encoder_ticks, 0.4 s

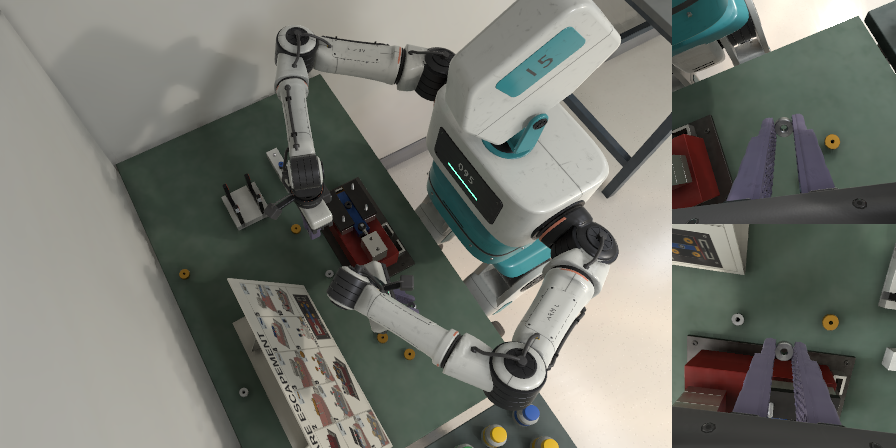R joints 101 38 -94 107 99 -90 70, 429 -141 954, 0 0 -100, -2 -100 0, 19. L joints 106 25 -104 93 -52 103 50, 341 132 981, -51 15 -85, 28 96 0, 18. Torso joints 336. Base. Camera 633 356 2118, -20 -37 -91, -87 50 -1
3202,2475,974,3266,3178,1025,2849,19,3255,2337,862,3109,1460,3223,2618,18,336,0,0,2048

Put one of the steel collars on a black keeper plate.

3243,2522,1000,3342,3225,991,2884,0,3251,2336,860,3110,1456,3219,2618,0,340,0,0,2048
